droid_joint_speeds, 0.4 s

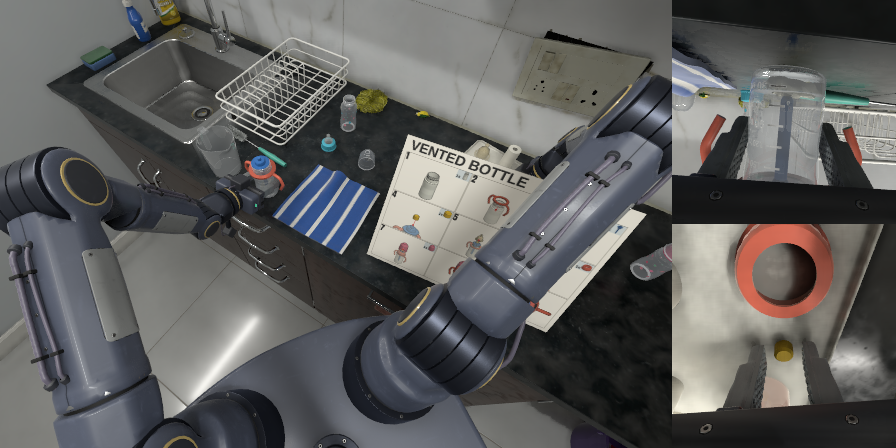R joints 63 38 -4 77 10 49 -108, 314 -633 23, 20 14 -97, -58 82 0, 29. L joints -10 67 -5 92 -54 -42 10, 604 -65 51, 55 -75 -37, 80 60 0, 56. Torso joints 578. Base. Head -23 59. Camera 35 -29 716, 47 -20 -86, -39 -92 0

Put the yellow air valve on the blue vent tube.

[0.00, 0.01, 0.00, -0.01, 0.00, 0.01, 0.00, 0.88, 0.00, 0.00, 0.00, 0.00, 0.00, 0.00, 0.00, 0.58, 0.000, 0.000, 0.000, 0.000, 0.00, 0.00]
